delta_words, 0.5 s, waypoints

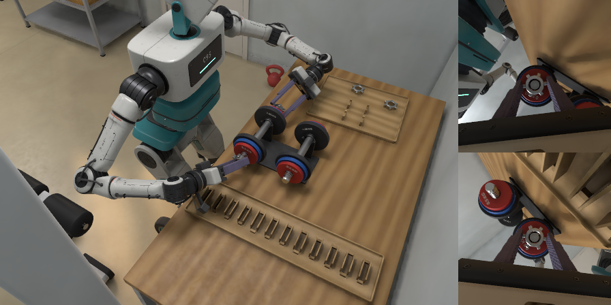R 18 903 729, 71 32 63, -65 65 39, 55. L 176 903 991, -71 32 -63, 65 66 -39, 55. Base. Camera 988, -1 76 65, 100 1 0

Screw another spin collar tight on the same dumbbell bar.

R tipaway 11 tipleft 18 close 10 L left 2 tipnear 11 tipright 18 close 10
